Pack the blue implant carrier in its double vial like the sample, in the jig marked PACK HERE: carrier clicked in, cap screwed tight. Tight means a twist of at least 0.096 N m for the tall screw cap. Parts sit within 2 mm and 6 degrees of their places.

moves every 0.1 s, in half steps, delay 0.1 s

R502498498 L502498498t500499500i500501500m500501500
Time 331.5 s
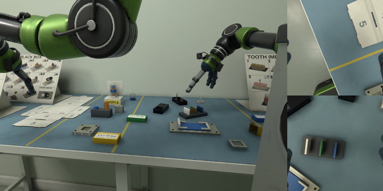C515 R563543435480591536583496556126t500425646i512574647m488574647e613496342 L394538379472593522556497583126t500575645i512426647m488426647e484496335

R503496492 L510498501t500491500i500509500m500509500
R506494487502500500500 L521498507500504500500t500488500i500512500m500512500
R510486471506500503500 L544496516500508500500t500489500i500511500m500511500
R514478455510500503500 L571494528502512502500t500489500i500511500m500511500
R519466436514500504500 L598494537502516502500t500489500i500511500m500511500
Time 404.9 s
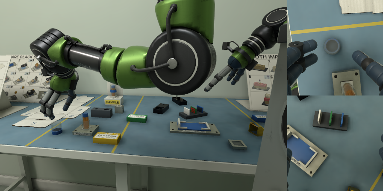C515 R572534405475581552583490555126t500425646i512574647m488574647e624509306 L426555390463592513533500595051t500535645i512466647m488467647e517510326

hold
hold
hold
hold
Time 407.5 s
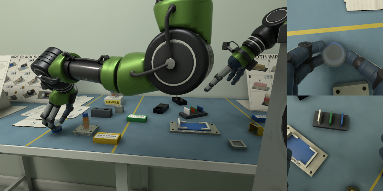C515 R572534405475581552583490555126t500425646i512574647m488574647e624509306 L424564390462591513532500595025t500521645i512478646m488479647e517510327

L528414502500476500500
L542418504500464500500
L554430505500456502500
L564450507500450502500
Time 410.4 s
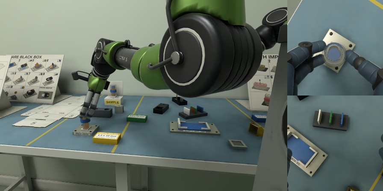C515 R572534405475581552583490555126t500425646i512574647m488574647e624509306 L449557393462592486468501595025t500521645i512478646m488479646e522507311

hold
L501504496500522500500
L501504494500546500500
L501504492500572500500
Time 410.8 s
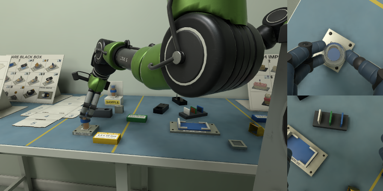C515 R572534405475581552583490555126t500425646i512574647m488574647e624509306 L449558393462591488473501596025t500521645i512478646m488479646e522507311

L501504490500588500500
L501504492500600498500
L501502492502606498500
L499502496504610499500
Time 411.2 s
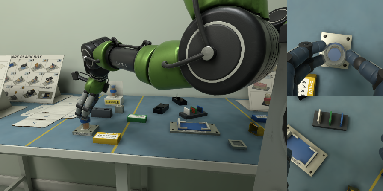C515 R572534405475581552583490555126t500425646i512574647m488574647e624509306 L449558392460592505518503598025t500522645i512479646m488480646e528506310

L499502496504610499500
L497502496502610500500
L497502496502610500500
L497502496502600498500
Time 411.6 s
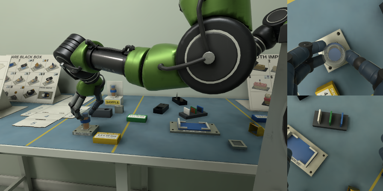C515 R572534405475581552583490555126t500425646i512574647m488574647e624509306 L449558392470591527570502572025t500522645i512479646m488480646e528507318

L497502496500586498500t500492498i500506499m500506499
L498500498500558498500t500497499i500502499m500503499
L500500498498534498500t500501500i500499500m500499500
Lt500502500i500498500m500498500
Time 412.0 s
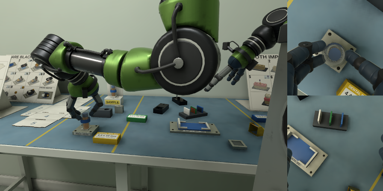C515 R572534405475581552583490555126t500425646i512574647m488574647e624509306 L449558391484591538593502536026t500522645i512478646m488479646e519509325

L500498498498504498500t500503500i500497500m500497500
L502498500496482497500t500504500i500496500m500496500
L502496500493458493500
L502496502487426490500i500497500m500497500
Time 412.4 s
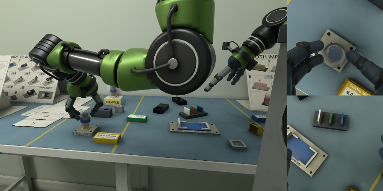C515 R572534405475581552583490555126t500425646i512574647m488574647e624509306 L449558392485592536593501537034t500526645i512475646m488475646e517510326

L502494502482400485500t500502500m500498500
L501494504480382481500m500498500
L501494504483374478500
L499494506487370474500
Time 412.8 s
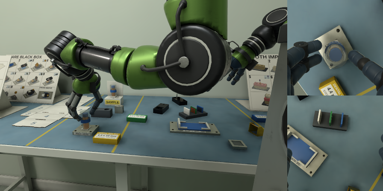C515 R572534405475581552583490555126t500425646i512574647m488574647e624509306 L449558392479596516562501579038t500528645i512473646m488473646e522509323

L499494504494370473500
L497492504498370471500
L498494502504372472500
L498494502507388477500
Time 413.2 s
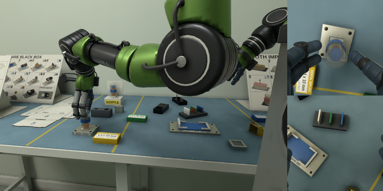C515 R572534405475581552583490555126t500425646i512574647m488574647e624509306 L448557392489599499496501600039t500528645i512472646m488472646e522509320

L498496502509408481500t500498500i500503500m500503500
L498498500506440489500t500496500i500505500m500505500
L500500500
Lt500496500i500505500m500505500
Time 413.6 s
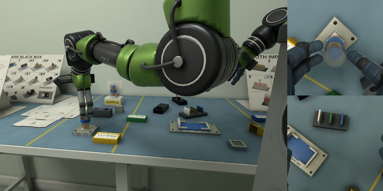C515 R572534405475581552583490555126t500425646i512574647m488574647e624509306 L448557392500600500450500587033t500526645i512475646m488475646e521509320

Lt500497500i500505500m500504500
Lt500496500m500504500
L500500498500502500500t500499500i500501500m500501500
L500500498500520500500t500495499i500503499m500504499
L500502498500544500500t500491497i500507498m500507498
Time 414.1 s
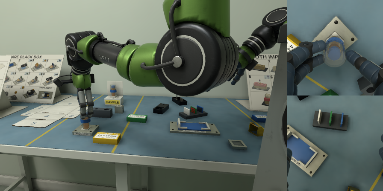C515 R572534405475581552583490555126t500425646i512574647m488574647e624509306 L448557392500600500448500585028t500524645i512479647m488478647e521509320

L502504498500576500500t500490497
L502502498500602500500t500490497i500509498m500508498
L502502498502622498500
L502502500502630498500
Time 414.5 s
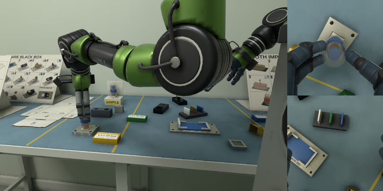C515 R572534405475581552583490555126t500425646i512574647m488574647e624509306 L448557392500600499486501599025t500522645i512480646m488479646e518509324

L502502500502634498500
L502502498502634498500
L502500498500618498500
L502500498500596498500t500492498i500506498m500506498
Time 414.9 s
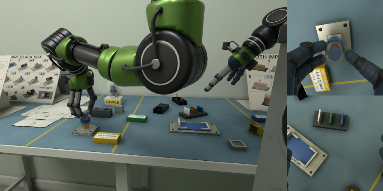C515 R572534405475581552583490555126t500425646i512574647m488574647e624509306 L448557392499600500547501588025t500522645i512480647m488480646e512510329

L502498498500562498500t500497499i500502499m500502499
L502498498500534498500t500501500i500499500m500499500
Lt500502500i500498500m500498500
L500498498500502498500t500503500i500497500m500497500
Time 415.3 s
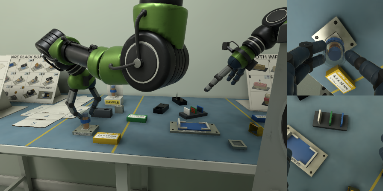C515 R572534405475581552583490555126t500425646i512574647m488574647e624509306 L449557392499600500579500562027t500523645i512479647m488479646e506510333

L500498498500480500500t500504500i500496500m500496500
L500498498500454500500t500503500
L500498498500420500500i500496500m500497500
L500496498500392500500
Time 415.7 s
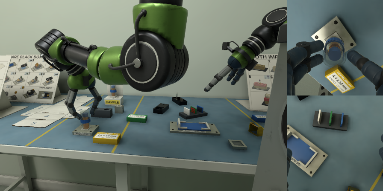C515 R572534405475581552583490555126t500425646i512574647m488574647e624509306 L448557392500600500571500570035t500527645i512475647m488474646e508510331

L500496498500372500500
L502496498500364500500t500501501m500499500
L502496498502362502500
L500496498502362502500
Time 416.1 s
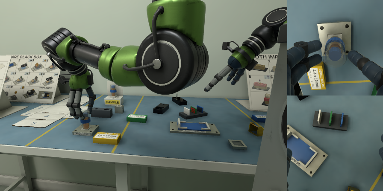C515 R572534405475581552583490555126t500425646i512574647m488574647e624509306 L448557392501600498521501598038t500528645i512472647m488473646e515510327

L498496500504380503500
L498496500503402504500t500496500i500504500m500503500
L498498500503436504500t500494500i500505500m500505500
L500500500i500505500
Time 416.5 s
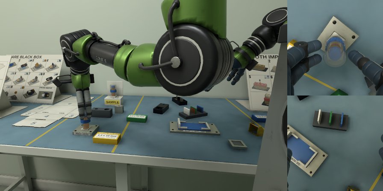C515 R572534405475581552583490555126t500425646i512574647m488574647e624509306 L448557392501600499454501589037t500528646i512473647m488473646e521509321

Lt500494500i500505500m500505500
L502500498500496500500t500494500i500505500m500505500
L502500498t500499500i500505500m500500501
L502500498500502500500t500496498i500503499m500502499
